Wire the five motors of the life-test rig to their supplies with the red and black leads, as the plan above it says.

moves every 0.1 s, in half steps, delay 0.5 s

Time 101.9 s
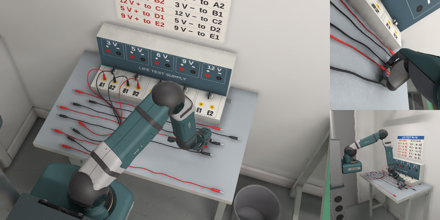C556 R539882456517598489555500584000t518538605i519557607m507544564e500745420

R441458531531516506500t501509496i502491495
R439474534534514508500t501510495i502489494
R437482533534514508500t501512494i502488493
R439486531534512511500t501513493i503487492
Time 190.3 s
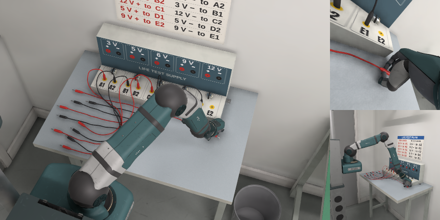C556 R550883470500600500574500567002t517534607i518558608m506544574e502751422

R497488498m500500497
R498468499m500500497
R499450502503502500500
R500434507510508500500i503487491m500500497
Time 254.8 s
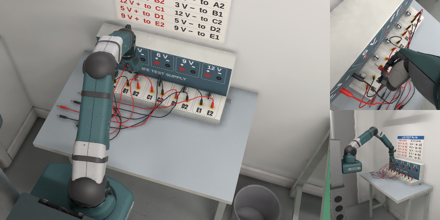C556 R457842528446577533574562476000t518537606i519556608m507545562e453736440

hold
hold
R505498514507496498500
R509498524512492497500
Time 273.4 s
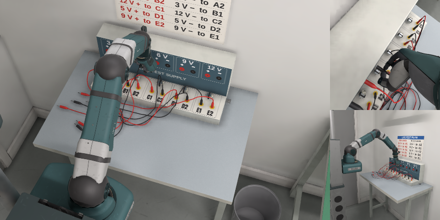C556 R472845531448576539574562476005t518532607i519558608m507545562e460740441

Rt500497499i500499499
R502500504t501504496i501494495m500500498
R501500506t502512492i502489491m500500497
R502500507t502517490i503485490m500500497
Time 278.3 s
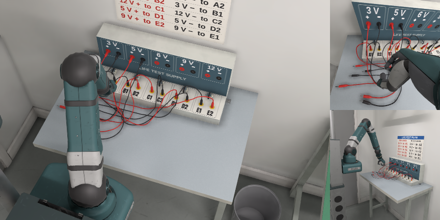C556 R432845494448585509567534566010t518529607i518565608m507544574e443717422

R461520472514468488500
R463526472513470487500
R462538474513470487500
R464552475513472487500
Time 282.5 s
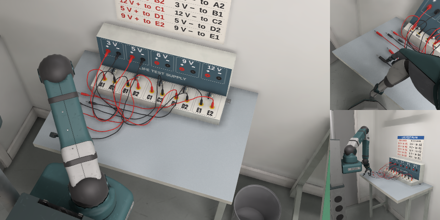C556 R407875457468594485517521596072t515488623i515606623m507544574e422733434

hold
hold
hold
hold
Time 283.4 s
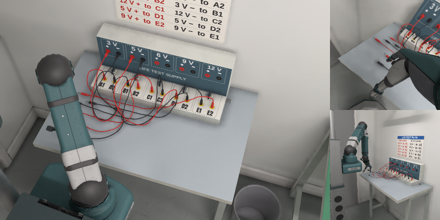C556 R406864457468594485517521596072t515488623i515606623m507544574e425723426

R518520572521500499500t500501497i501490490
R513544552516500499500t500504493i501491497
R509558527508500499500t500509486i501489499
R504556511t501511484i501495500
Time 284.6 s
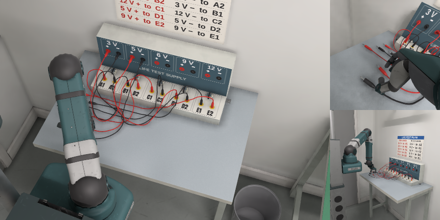C556 R411876479468595505518500598021t516519607i518566608m507544574e427740441

Rt501507497i501493497m500500497
Rt500501500i500501500m499500500
Rm500500501
R502502501i499505502
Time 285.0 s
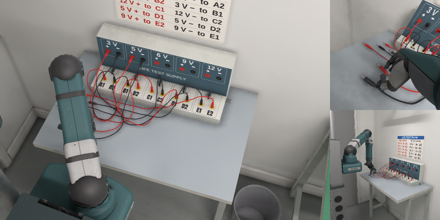C556 R411878479468595506518500598012t517526606i518562606m506544573e427741442

R503512510500502500500
R504522518
R503522515500502500500
R503518510t500505500i500495500
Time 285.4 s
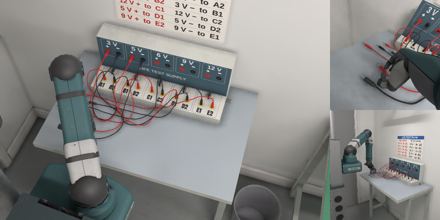C556 R411878479468595506518500598006t518531605i518560606m506544572e427741442

R502512504
R502508501i501495500
R501506498i501495500
Ri501495500
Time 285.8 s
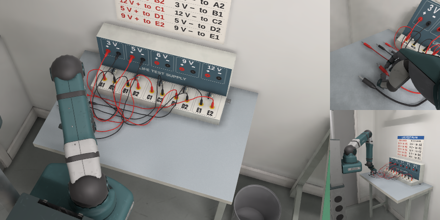C556 R411880481468595506518500598010t517529606i518565608m506544574e427744443

Rt499502500i500495500
R500504500t500500499i500498499
Rt501506497i501494496m500500497
Rt501512494i502490493
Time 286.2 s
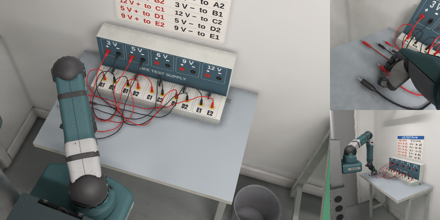C556 R412883482468595506519500598004t518533606i518561608m506544574e427746444

Rt501513494i502489494m500500497
Rt501513494i502488494m500500497
Rm500500497
Rm500500497
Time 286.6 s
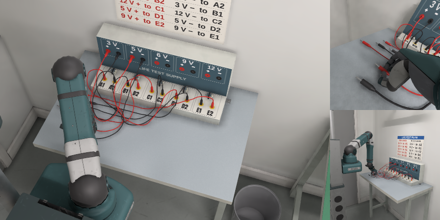C556 R412883482468595506519500598002t518534606i519557608m506544574e428746444

R500500500i501488493m500500497
R500492500
R500480500m500500497
R500462497t502510495i502490494m500500497
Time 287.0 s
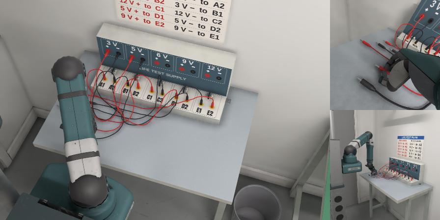C556 R412883482468595506519500598000t518536604i519556606m506544571e428746445

R500444497t502506498i501494497m500500497
R502422501499502502500t502505498i501495497m500501498
R508406506498506503500
R520398507495512504500t501506497i501494497m500501499
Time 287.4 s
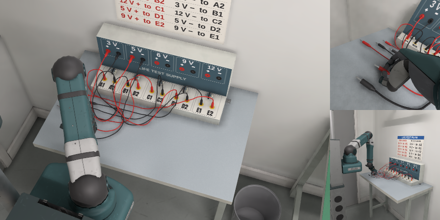C556 R412882482468595506519500598000t517536605i519555607m507544567e428746444

R532402511491518506500
R542414517488524509500t501507497i501493496
R549428522486530512500t502508496i502492495
R550442523486532512500t502510495i502490494
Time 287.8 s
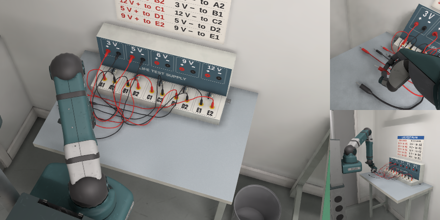C556 R412871482468594506520500598000t518536605i519556607m507544563e429735438

R551452522486532512500t502511494i502489493
R553462523486532512500t502509496i502491495
R555470524487532510500i501492495
R555476524487532510500t501506497i498494496
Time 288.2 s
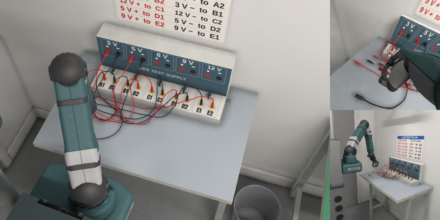C556 R418850484464593506532507594000t518536605i519556608m507545562e436718423

R555480524487532510500i498495497
R557486524489534512500t501505498
R559490522489534512500
R557496521487532510500
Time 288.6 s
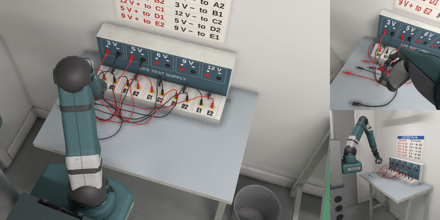C556 R428839489456590506553520583000t518536606i522555608m507545562e441712415

R556498522487532510500
R556498522490534510500
R557498521490534510500
R557498521488534509500
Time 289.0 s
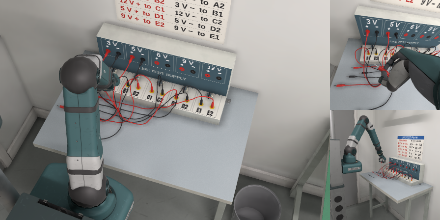C556 R439834494450586509569533565000t518536605i519556608m507545562e445711414

R557498521488532509500
R557496521488532509500
R557496521488534509500t501507496i501493496
R559496522490534510500t502509496i502492495
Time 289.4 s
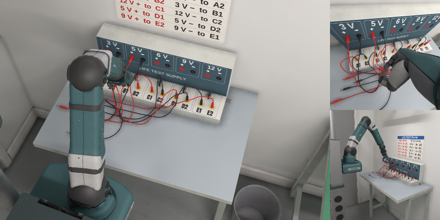C556 R450833499446583515579544543000t518536606i519556608m507545562e450713417

R560498523488534509500t502510495i502490494
R561500526488534509500t502511494i502489493
R559510532490532507500t502513493i503488492
R551528542492528507500
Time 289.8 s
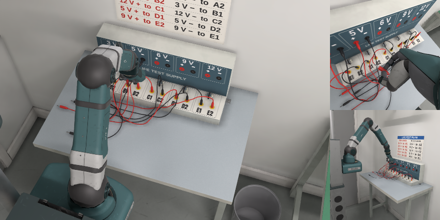C556 R462833504444580521583553518000t518536606i519556608m507545562e454716420

R542542544494522505500t502514493i501486492
R527546541496512502500
R514542531
R507530520
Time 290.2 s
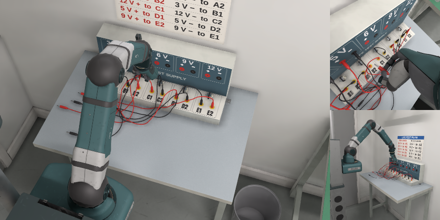C556 R475832509446579529581559492000t519536605i520555608m507545562e460721425

R505520514i503487491
Rt501510495i502491494
R503502502t500506497i501494496
Rt501506497
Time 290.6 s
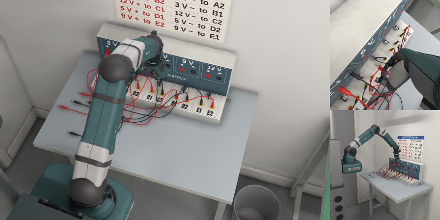C556 R484841519448579533576561476000t518536606i519555608m507545562e465735436

R500500500500502500500
hold
hold
hold
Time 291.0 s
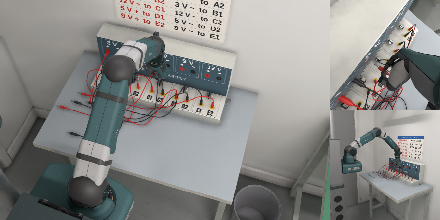C556 R485845522448579533576561476000t518536606i519555608m507545562e466738438

R504502511507498498500
R509504522511496496500
R507504520510498497500
R503502515
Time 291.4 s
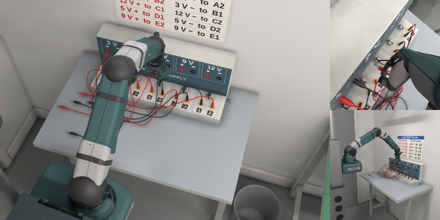C556 R485845522448578534576561476000t518536606i519555608m507545562e466738438

R503500510
R501500508
R502498507
R502498507
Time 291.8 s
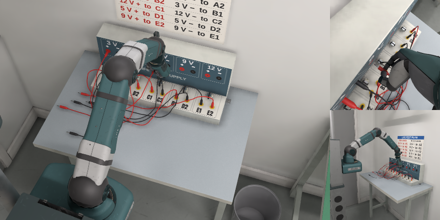C556 R486845525449578537577560480000t519536606i519555608m507545562e466738438

R502498504
hold
hold
hold
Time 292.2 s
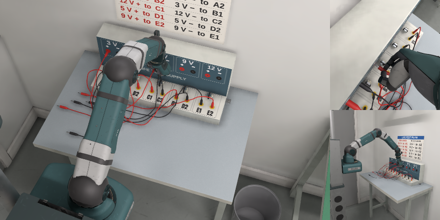C556 R486846527449577538577560480000t518536606i519555608m507545562e466740439

hold
R503500510499504502500t501508497i502492496
R505502516495508504500t500506498i501494497
Rt500502499i500498499
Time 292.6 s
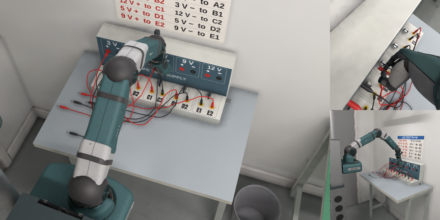C556 R487845528449577538577560480000t518536606i519555608m507545562e466740439

R500500503t501499500i500501500
R495500486t502496500i500503500
R492502474t501495500i499505499
R493502477t500494500i499507499m500499505
R496500489t499504501i500495500m500498512
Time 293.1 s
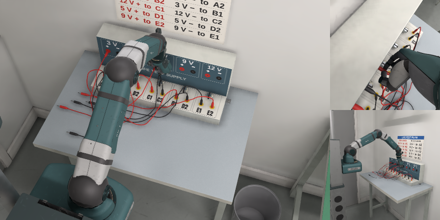C556 R487845529449578538576561476000t517536606i519555608m507545562e467742440

R498500499t499505500i500496500
R500500503t500504500i501495500
R502500504t500503500i501495500
Rt500502500
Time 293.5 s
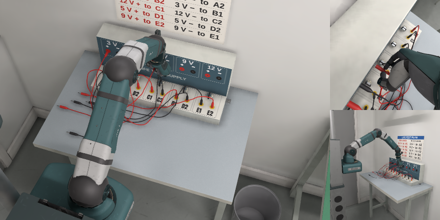C556 R486845526449578538576561476006t518531606i518560608m507545563e466740439

Rt500501500i499500500
R500498503t501504496i501495496m500501499
R501498506t502511492i503489491m500500497
R501500508t502516489i504484488
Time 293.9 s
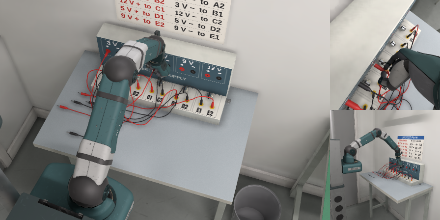C556 R486845526449578538576561476000t518535607i519556608m507543574e466740439

R503500512t502516491m500500497
R507498518t503517490i504483489m500500497
R509498522t503517490m500500497
R507498523m500500497
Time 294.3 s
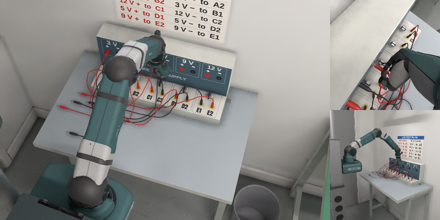C556 R486845526449578538576561476000t518536606i519554608m507543574e466740439

R505498519i504483489m500500497
hold
R505498516t504511495i503489493m499500500
R503498512t503500499i500502498m500499503
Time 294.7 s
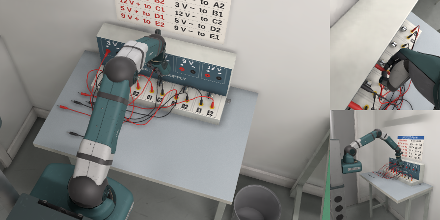C556 R487845528449578537576561476000t517536606i519554607m507543570e467741440

R503500510t503493502i499511500m500500507
R502500504t502491501i498512500
R498502493t501492501i498511501
R497498488i499504500m500501502
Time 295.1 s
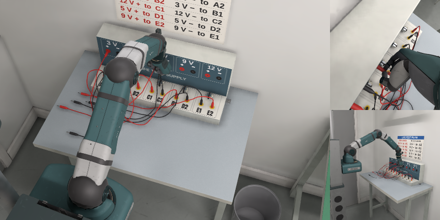C556 R487845528449578537575561476000t515536606i519554608m507543567e467743441

R497498490t500499500
Rt500501500i500499500
hold
hold
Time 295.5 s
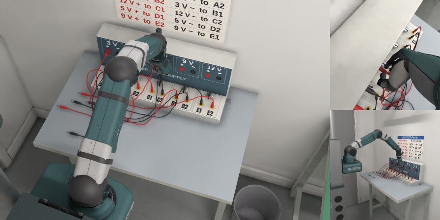C556 R487846529449578538576561476010t517529607i518564608m507543573e467742441

hold
R507486490500502500500t500501499i500498499
R513470480500504500500t500504498i501496498m500500498
R499454462500502500500t500501499i500498499m500499500
R474450448500498500500t500504499i500496499m500500498
